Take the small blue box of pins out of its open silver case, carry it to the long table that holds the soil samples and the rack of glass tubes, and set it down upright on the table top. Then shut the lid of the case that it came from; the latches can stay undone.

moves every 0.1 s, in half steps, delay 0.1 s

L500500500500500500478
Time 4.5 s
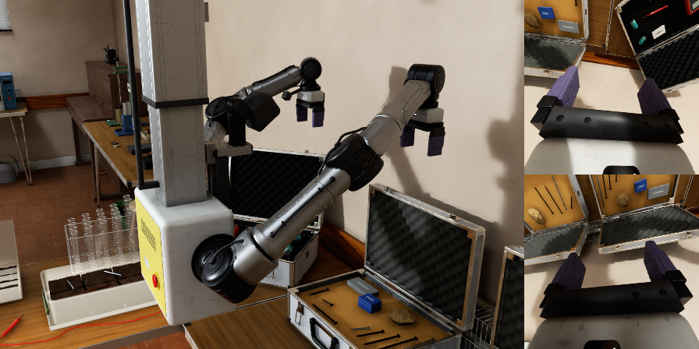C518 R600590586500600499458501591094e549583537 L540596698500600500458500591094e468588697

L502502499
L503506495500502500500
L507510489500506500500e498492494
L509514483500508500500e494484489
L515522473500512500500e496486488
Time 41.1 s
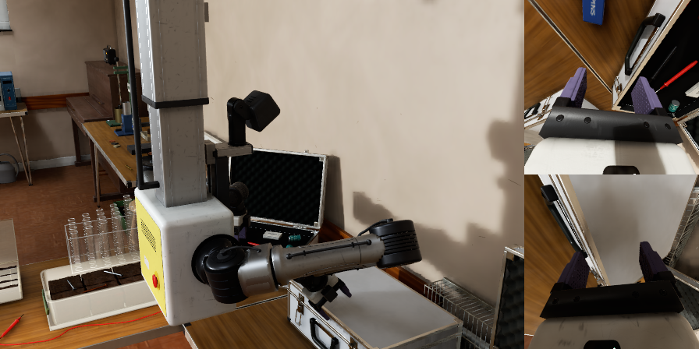C518 R551704592551582526573443537080e572626524 L476705698500600500527500596072e398646720

R515446493492500516500
R518444494492500516500e480448462
R521442494492500516500e478448462
R523442494491500515500
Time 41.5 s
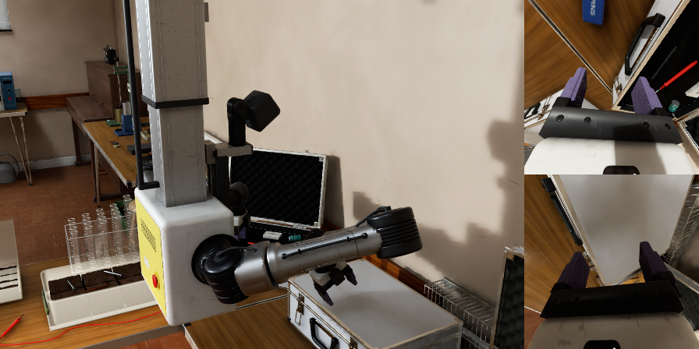C518 R553693591540589521579455540080e568615515 L476705698500600500527500596072e398646720

R521448494493500513500
R515458493496500511500
R511472494496500508500
R508482497
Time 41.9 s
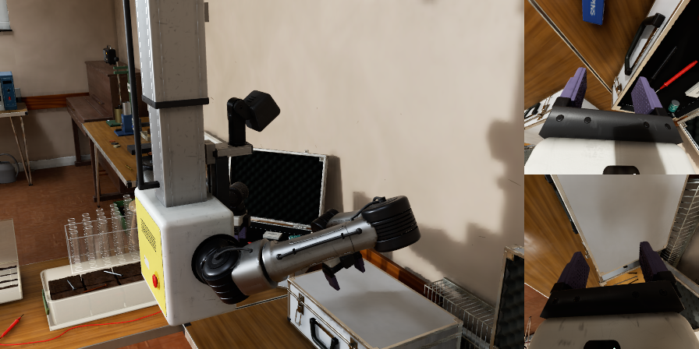C518 R558682589531594516583465542080e564608508 L476705698500600500527500596072e398646720

hold
hold
R500500500
hold
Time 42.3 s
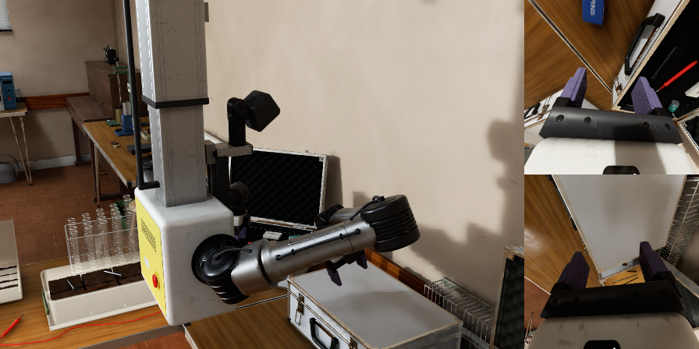C518 R558679589530594515584467543080e563607507 L476705699500600500527500596072e398646720

hold
hold
hold
hold
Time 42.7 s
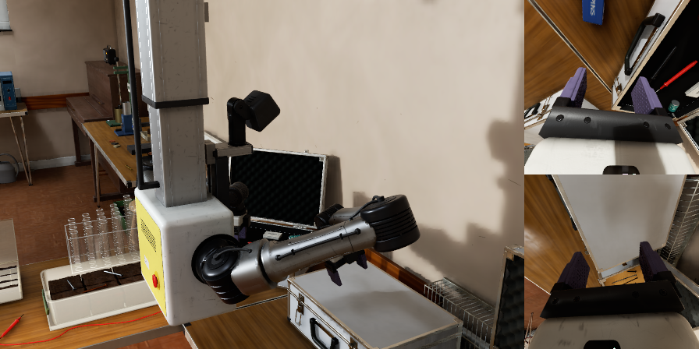C518 R558679589530594515584466543080e563607507 L476705699500600500527500596072e398646720

hold
hold
hold
hold
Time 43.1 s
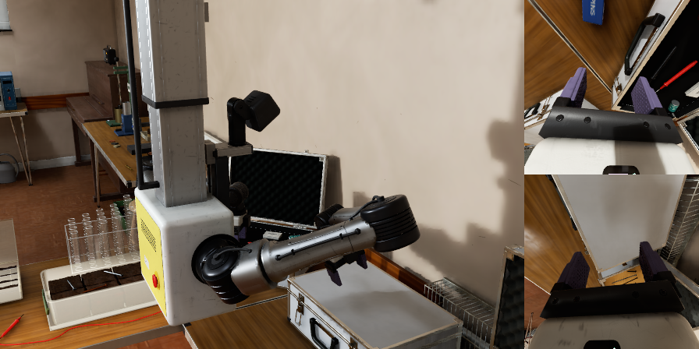C518 R558679589530594515584466543080e563607507 L476705699500600500527500596072e398646720

done
